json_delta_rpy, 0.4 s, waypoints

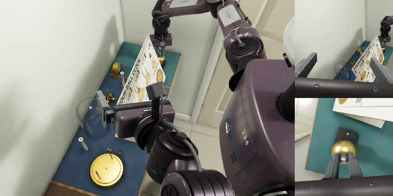R 304 -680 98, 0 0 -100, 99 15 0, 18. L 402 -47 592, 42 -83 -36, -90 -34 -27, 110. Base. Camera 347 255 1017, 2 -57 -82, -100 -3 0

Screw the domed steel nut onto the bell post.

{"right": {"position": {"x": 0.6, "y": 0.4, "z": 2.0}, "rotation": {"roll": 0.1, "pitch": 0.0, "yaw": 17.3}, "grip": 0.30}, "left": {"position": {"x": -0.5, "y": 1.1, "z": 0.1}, "rotation": {"roll": -0.1, "pitch": -0.1, "yaw": 0.0}}}
